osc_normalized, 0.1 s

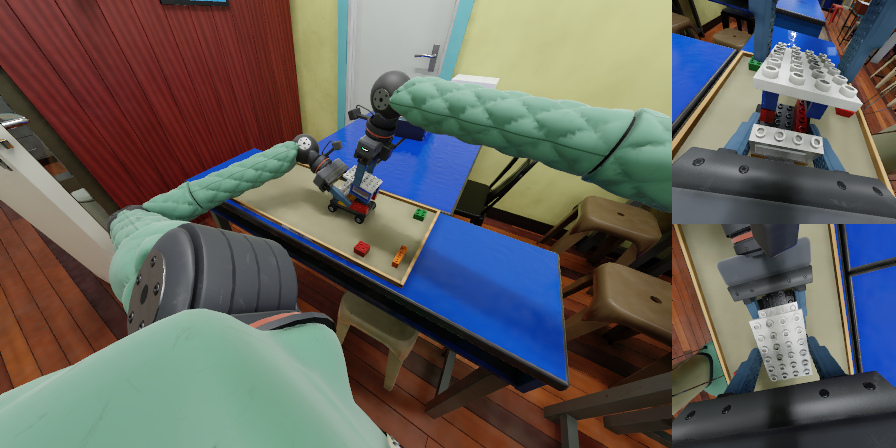R 482 477 893, -8 21 -97, 93 36 0, 63. L 472 503 812, 31 -80 -51, -93 -36 0, 63. Camera 105 76 1218, 42 60 -68, 82 -58 0

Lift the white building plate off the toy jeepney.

[0.002, -0.002, 0.017, 0.000, 0.000, 0.000, 0.04, 0.000, 0.000, 0.000, 0.000, 0.000, 0.000, -0.03]
